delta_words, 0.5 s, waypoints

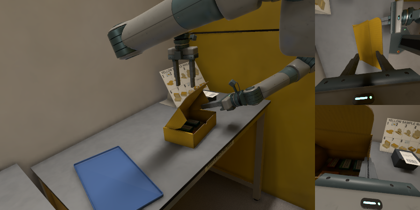R 190 481 1075, -74 35 58, 62 3 78, 2. L 92 317 986, 1 100 -1, 81 -1 -59, 66. Base. Camera 584, -5 38 92, 99 12 0

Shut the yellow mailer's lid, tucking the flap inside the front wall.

R down 1 away 1 tipaway 0 close 2 L right 48 down 47 away 1 tipaway 3 cw 1 tipleft 4 B500500500
